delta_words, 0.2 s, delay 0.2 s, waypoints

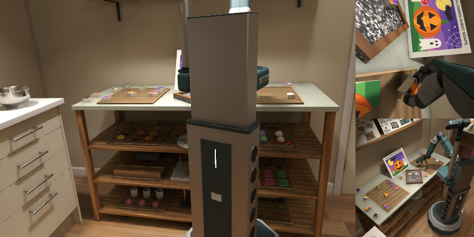R 371 336 1665, 45 87 17, -35 0 94, 36, tips 15 19 124, 21 71 126, 4 69 125. Base. Camera 402, -2 31 95, 100 6 0

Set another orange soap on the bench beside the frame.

R left 62 down 9 away 43 tipaway 1 ccw 4 tipleft 2 close 14t500508499i500495499m500497499 B500500500
